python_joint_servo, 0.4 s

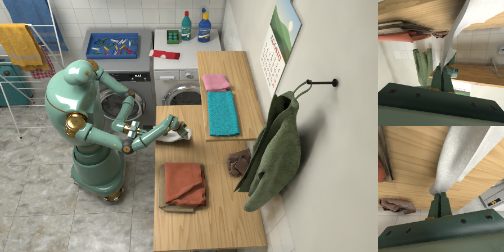R joints 79 19 -34 64 85 -110 -153, 708 -193 997, 40 25 -88, -53 85 0, 3. L joints 64 -10 -91 96 1 -105 -82, 481 -190 990, 95 -30 -4, 29 91 28, 3. Torso joints 272. Base. Camera 629 -1237 2450, 6 60 -80, 100 -5 3
right.servo_j([1.374, 0.327, -0.597, 1.111, 1.484, -1.922, -2.670])
right.gripper.move(0.003)
left.servo_j([1.121, -0.182, -1.592, 1.671, 0.012, -1.835, -1.428])
left.gripper.move(0.003)
torso.move(0.272)
base.move(0.000, 0.000, 0.000)

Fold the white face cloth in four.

right.servo_j([1.324, 0.397, -0.566, 1.110, 1.486, -1.880, -2.771])
right.gripper.move(0.001)
left.servo_j([1.120, -0.302, -1.646, 1.469, -0.016, -1.779, -1.425])
left.gripper.move(0.000)
